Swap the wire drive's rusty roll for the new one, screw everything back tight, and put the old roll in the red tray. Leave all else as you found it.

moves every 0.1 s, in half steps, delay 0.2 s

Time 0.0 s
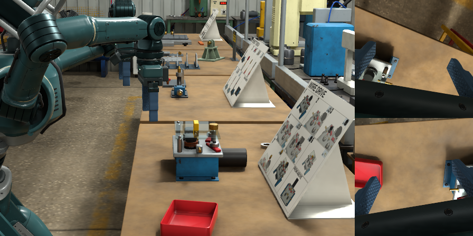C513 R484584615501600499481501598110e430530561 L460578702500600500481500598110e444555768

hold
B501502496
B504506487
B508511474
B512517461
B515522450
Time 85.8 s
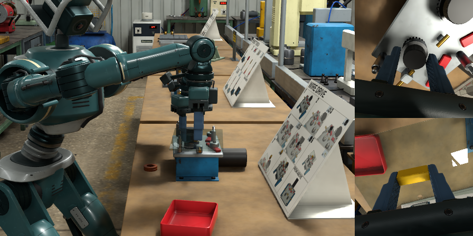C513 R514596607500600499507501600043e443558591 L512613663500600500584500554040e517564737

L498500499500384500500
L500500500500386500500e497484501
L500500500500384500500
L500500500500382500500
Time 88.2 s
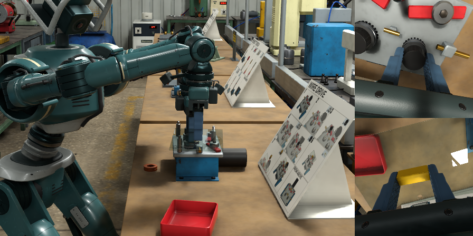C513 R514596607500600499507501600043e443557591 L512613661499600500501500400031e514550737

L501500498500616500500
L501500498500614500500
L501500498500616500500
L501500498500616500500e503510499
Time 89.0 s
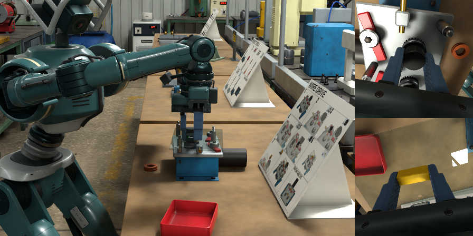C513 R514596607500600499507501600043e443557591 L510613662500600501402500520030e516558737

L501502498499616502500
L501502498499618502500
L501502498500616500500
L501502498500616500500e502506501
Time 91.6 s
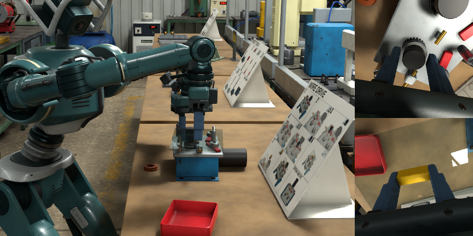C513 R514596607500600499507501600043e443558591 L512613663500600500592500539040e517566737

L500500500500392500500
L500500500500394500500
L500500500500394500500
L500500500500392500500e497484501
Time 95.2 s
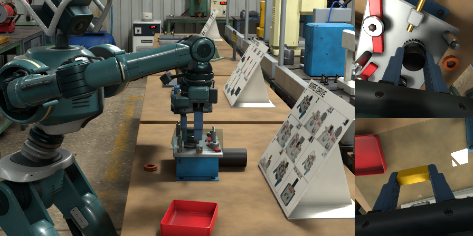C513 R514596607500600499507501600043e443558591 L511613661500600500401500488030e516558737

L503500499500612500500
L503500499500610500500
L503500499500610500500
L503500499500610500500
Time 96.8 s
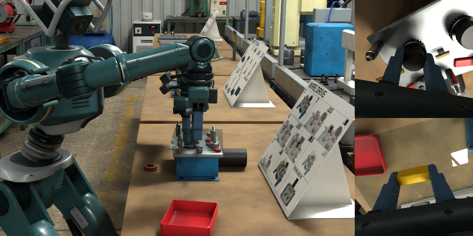C513 R514596607500600499507501600043e443558591 L512613664500600500564500577030e517565737

L503500497498530499500
L500500500500494500500
hold
hold
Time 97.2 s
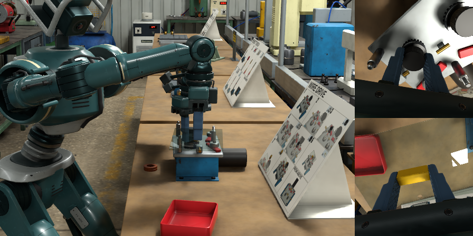C513 R514596607500600499507501600043e443558591 L512613664500600500578500563030e517566737

hold
hold
L500500500500498500514
L500500500500498500512
hold
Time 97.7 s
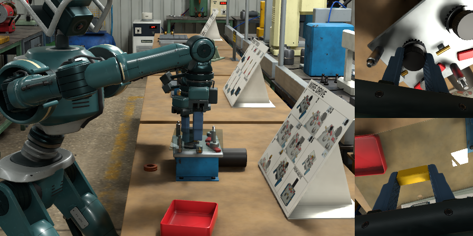C513 R514596607500600499507501600043e443558591 L512613664500600500574500567030e517566737

hold
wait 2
L500496500500498500500
L501470503500484500500
L502446510500466500505
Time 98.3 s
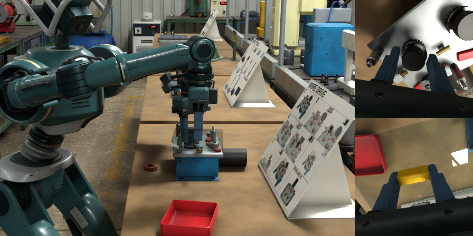C513 R514596607500600499507501600043e443558591 L512613664500600500574500568042e517566737

L507450534500434500500
R499498506 L515470559500404500497
R501498531 L520490573500392500500
R502496560500498500500 L521504575500392500500e503490576
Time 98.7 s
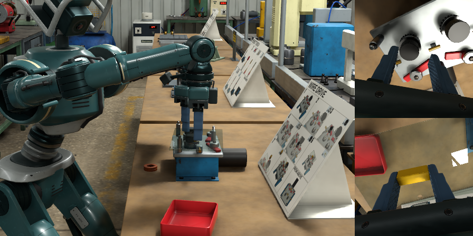C513 R514596607500600499507501600043e443558591 L512605667500600500551500586047e517561740

R500494583500496500500 L520510577502390501500e498492578
R500494598500496500500 L518510576502390501500e494496576
R500498603500496500500 L520510577500390500500e492500577
R499498600500496500500 L520510577500392500500e487500578
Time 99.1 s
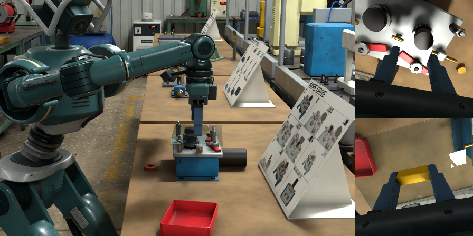C513 R514595619500600499505501600043e445557594 L516604683500600500471500596044e518559757

R501500601502496501500 L520510577500390500500
R503498600502496501500 L519510574500390500500
R504496598 L520514573500392500500
R502496597500496500500 L518520572502392501500
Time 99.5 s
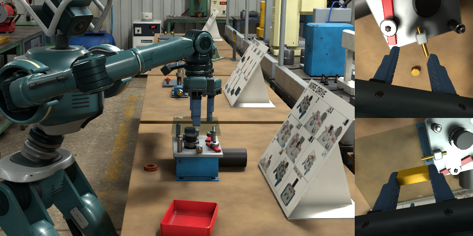C513 R514595641500600499502501600043e452555602 L520607699500600500409500541044e515559774

R501502599 L518532567502390501500e476512559
R500512597500496500500 L519544561500390500500e475514555
R500530568 L516552553500392500500e478520545
R500542535501498498500 L513562545500390500500e482524536
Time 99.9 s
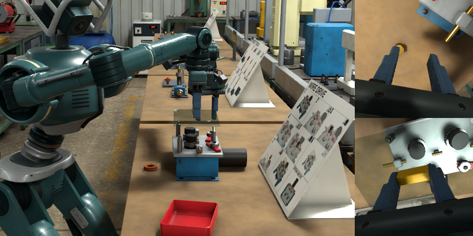C513 R515595664500600499500501600043e460554614 L525612714500600500409500459044e510562789

R500530511 L507570529500390500500e488524523
L502572516500398500500
L501564507500434500500
L503552503500474500500
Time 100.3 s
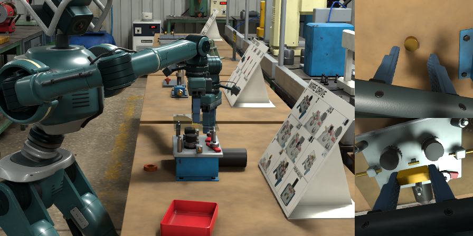C513 R515602674501600499498501600043e463557619 L528625724500600499470499405044e506567797

L502530501502492501500
L500508500
L500500500
hold
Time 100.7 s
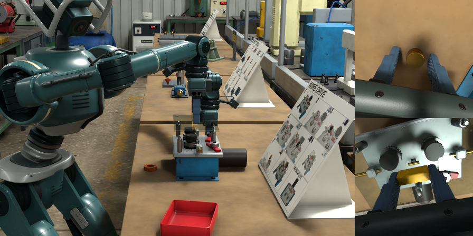C513 R515602674500600499498501600043e463557619 L529637725499600500501500400044e506571797

L500500500499500497490
R503500497 L499498497
R506500496 L497498497500500500460
R505504498 L499500497500502500466
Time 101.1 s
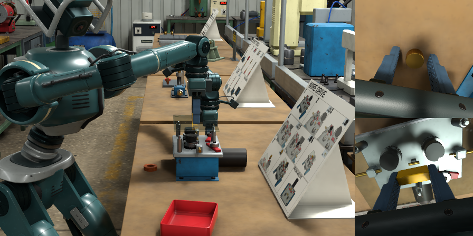C513 R515602674500600499498501600043e463557619 L529637725500600500502500400038e506571797

R504508500
R503510499 L500500500500500500500
R500510500
R500512500
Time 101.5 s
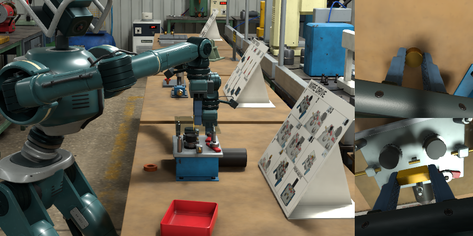C513 R516603673500600499498501600043e463558620 L529637725501600500501500400025e506571797

R500516500
R500514500
R501510498500500500500
R501504498
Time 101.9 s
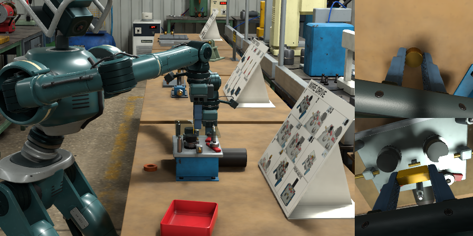C513 R516606673500600499498501600043e464559619 L529637725500600500501500400025e506571797

hold
hold
R501504498500500500518
hold
hold
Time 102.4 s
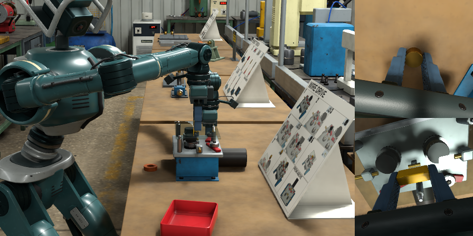C513 R516607673500600499498501600043e464560619 L529637725501600500501500400025e506571797

hold
hold
hold
L498484499500494500500
L499454497500486500500
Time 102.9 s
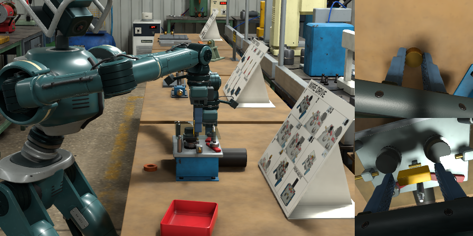C513 R516608673500600499498501600061e464560619 L529637725501600500501500400025e506571797

R498482499 L499426493500474500500
R499450497500502500500 L498412484499462502500
R500438476500506500500e487464494 L497408468499456502500e510458472
R499450438500510500500 L497414453502454501500
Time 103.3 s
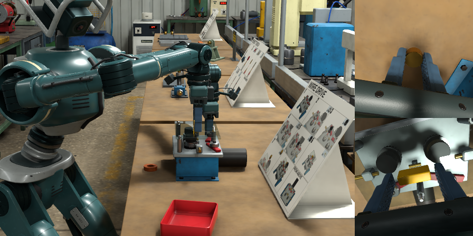C513 R516606673500600499498501600061e464559619 L529627724501600500512500401025e506568797

R500470408500512500500 L499428434502454501500
R499488394500512500500 L498444416500454500500
R496496391500512500500 L497456409500454500500
R495498390500512500500 L497464404500454500500
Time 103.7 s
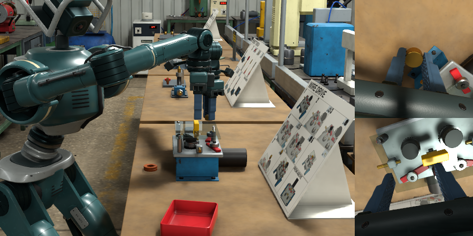C513 R516596661500600499505501600061e459554613 L529609714500600500546500411025e510559788

R495496390499512502500 L499470401498454499500
R497494394499512502500 L500472402498454499500
R499492394500512500500 L500474403500454500500e500470403
R497490394498512499500 L500478402500454500500
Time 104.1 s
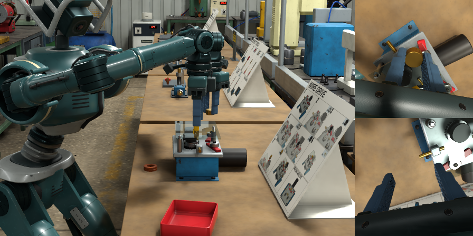C513 R515595636500600499514501599061e451556600 L528600693500600500574500433025e514552767

R497492404498512499500 L502496418499460497500
R498492422500510500500 L502524446498470499500
R499494449500506500500 L501532474498482499500
R501496478 L501518492
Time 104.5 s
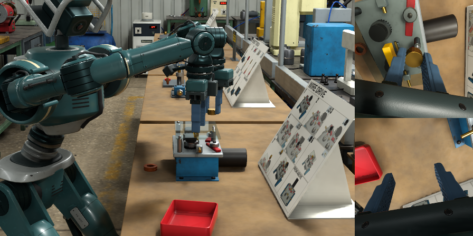C513 R515593613500600499523501597061e444556594 L528596673500600501592500461025e514547746

L500502500500498500500
R499500502
hold
L500500500
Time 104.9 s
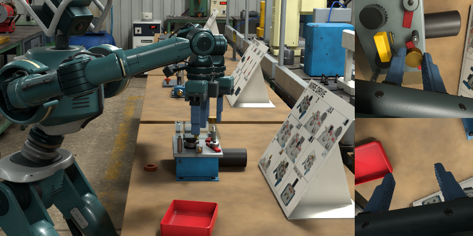C513 R515592606500600499526501597061e443556592 L529600670500600500595500469025e514548743

L502506505
L508520517
L509526519
L502524510
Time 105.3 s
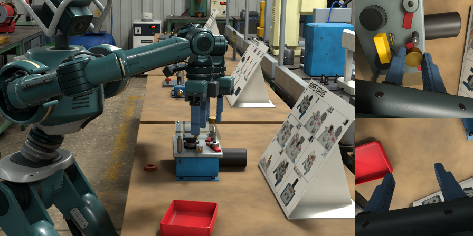C513 R514592607500600499526501597061e443556592 L529601671500600500595500469025e514549743

L498516504
L498510499
hold
hold
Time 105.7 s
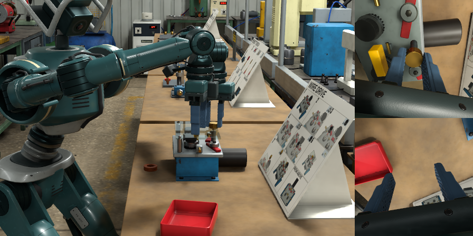C513 R514592607500600499526501597061e443556592 L530606673500600500595500469025e515551746

L499504497500548500500
L499504497500596500500
L499504497500612500500
L499504497499614502500
L499504497499614502500
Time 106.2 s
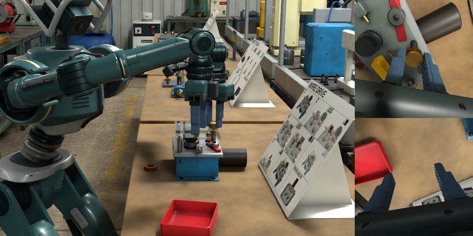C513 R514592607500600499526501597061e443556592 L530606672500600500572500430025e516552746

L498506499500614500500
L499506497500614500500e504510502
L499506497500612500500e503508499
L499506497500614500500
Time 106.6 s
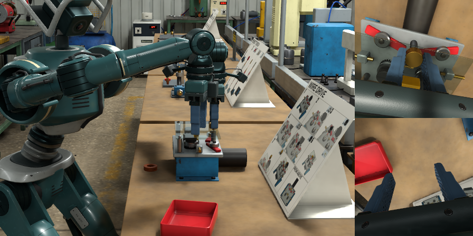C513 R514592607500600499526501597061e443556592 L529606671500600500493500400025e517556747

L498504499500614500500
L498504499500614500500
L498506499502614501500
L498504499502612501500
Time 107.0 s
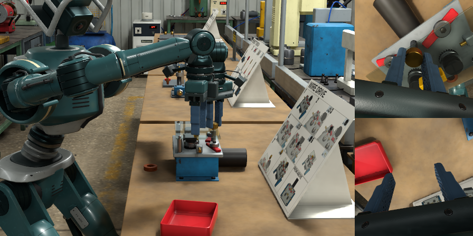C513 R515592607500600499526501597061e443556592 L528606671500600500420500441025e517558747

L498504499500612500500
L498504499500614500500
L498504499500614500500
L498504499500612500500
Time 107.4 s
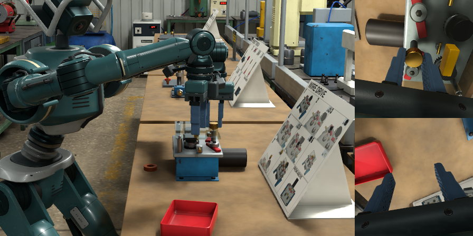C513 R514592607500600499526501597061e443556592 L527606672500600500402500522025e518561747

L498504499500614500500e501504498
L498506499500614500500
L500506500500612500500
L501504498500614500500
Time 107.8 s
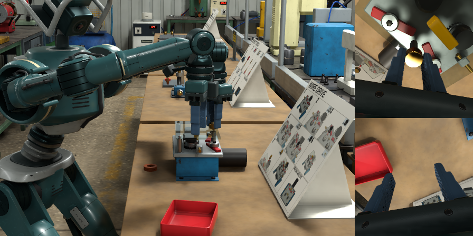C513 R514592607500600499526501597061e443556592 L527606673500600500454500589025e518562746

L501504498500614500500
L501504498500614500500
L499506497500612500500
L499506497500614500500
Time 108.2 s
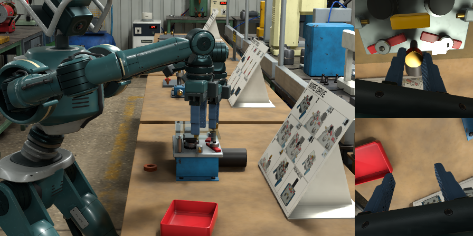C513 R514592607500600499526501597061e443556592 L528606674500600500537500593025e519564746

L499506497500606500514
L499506497500566500509
L500502500
hold
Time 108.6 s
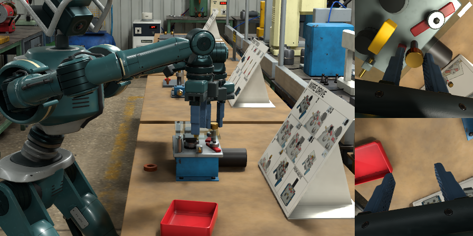C513 R514592607500600499526501597061e443556592 L529606673500600500592500539033e519566745

hold
hold
L500500500500450500500e499490502
L500500500500400500500
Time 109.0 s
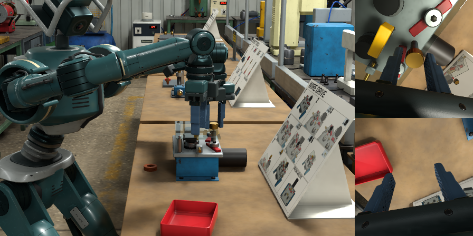C513 R514592607500600499526501597061e443556592 L529606673500600500594500535034e519566745

L500500500500384500500
L500500500500384500500
L500500500500384500500
L500500500500384500500
